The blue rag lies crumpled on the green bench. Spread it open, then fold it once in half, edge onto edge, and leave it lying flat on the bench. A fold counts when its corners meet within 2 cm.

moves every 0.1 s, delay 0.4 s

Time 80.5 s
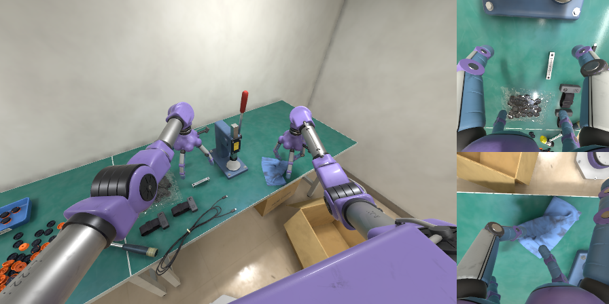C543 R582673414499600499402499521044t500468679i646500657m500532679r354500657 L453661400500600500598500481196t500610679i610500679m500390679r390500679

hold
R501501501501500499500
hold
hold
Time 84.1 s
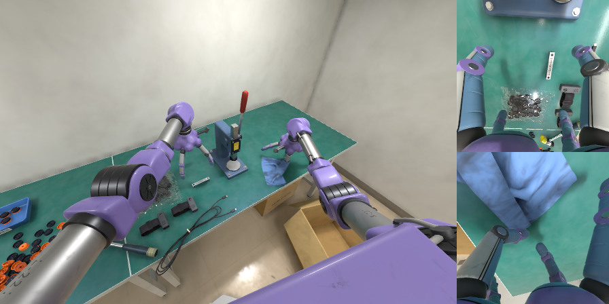C543 R591686435508596527527472592028t500476679i646500658m500523679r354500658 L453661400500600500598500481196t500610679i610500679m500390679r390500679

R499509500
R499507500
R500504500
R500502500
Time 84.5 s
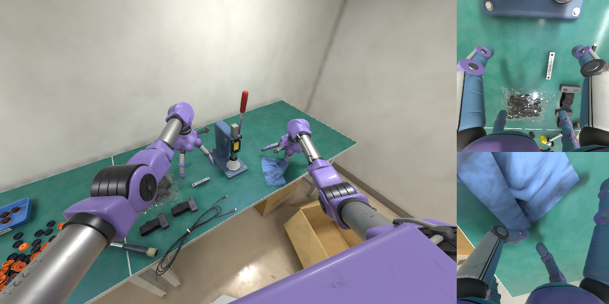C543 R591688435508596527526472592028t500476679i646500658m500523679r354500658 L453661400500600500598500481196t500610679i610500679m500390679r390500679

R500502500
R499503502
R496503504
R494503506
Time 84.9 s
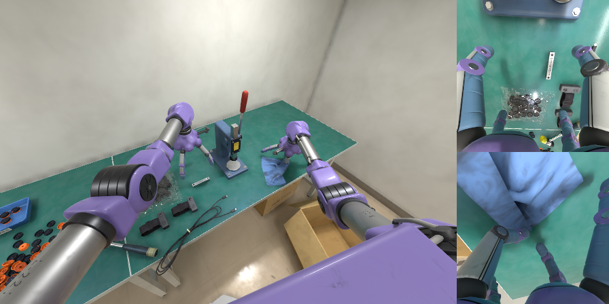C543 R590690435508596527526472592028t500476679i646500658m500523679r354500658 L453661400500600500598500481196t500610679i610500679m500390679r390500679

R493502507
R493503506
R493503506
R493502506
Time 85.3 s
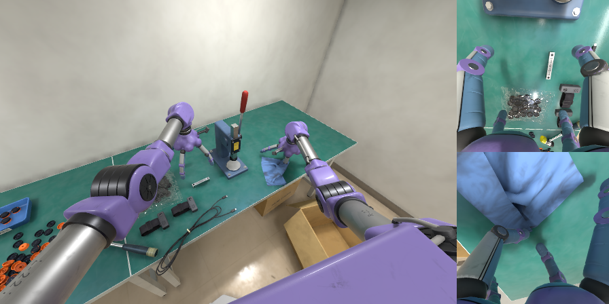C543 R589691436508596527526472592027t500476679i646500658m500523679r354500658 L453661400500600500598500481196t500610679i610500679m500390679r390500679

R493502507t500497502
R493502506t500496502
R493502506
R495503505t500496502
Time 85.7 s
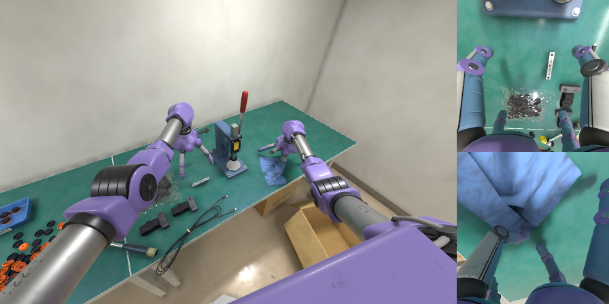C543 R586692439508596527526472592025t500479678i646500658m500523679r354500658 L453661400500600500598500481196t500610679i610500679m500390679r390500679

Rt500495503
Rt500495503
Rt500494503
R500503499
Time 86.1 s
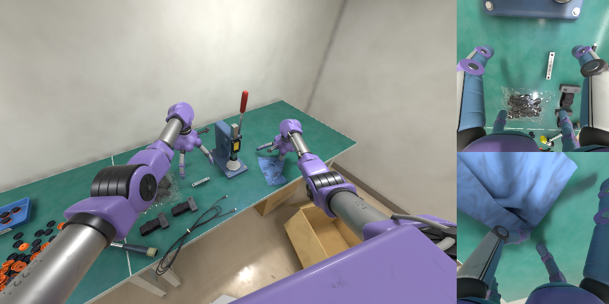C543 R584692441508596527526472592025t500479678i646500658m500523679r354500658 L453661400500600500598500481196t500610679i610500679m500390679r390500679

Rt500494503
Rt500494503
R500495499t500491503m500503500
R500487498t500490503
R501480496500498500500t500493501m500502500
R501476492499495501500t500502498
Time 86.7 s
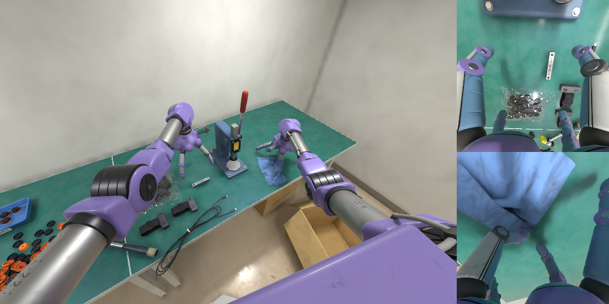C543 R583691442508596527526472592026t500478678i646500658m500523679r354500658 L453661400500600500598500481196t500610679i610500679m500390679r390500679

R501479490497490501500t500505498
R502486490496485501500t500505498
R503491490496483501500t500503499
R503494490496482501500
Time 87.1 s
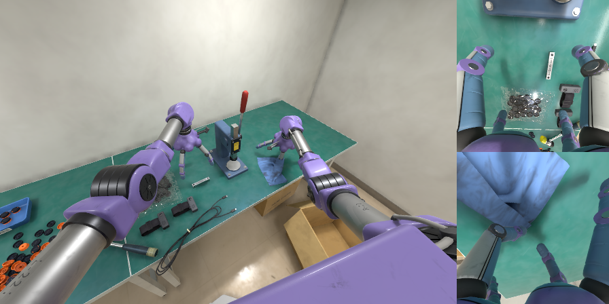C543 R583686441508596527525472593038t500468681i646500658m500526679r354500658 L453661400500600500598500481196t500610679i610500679m500390679r390500679

R503495491496482500500
R501496491495482500500
R501497490495482500500
R502498490496482500500
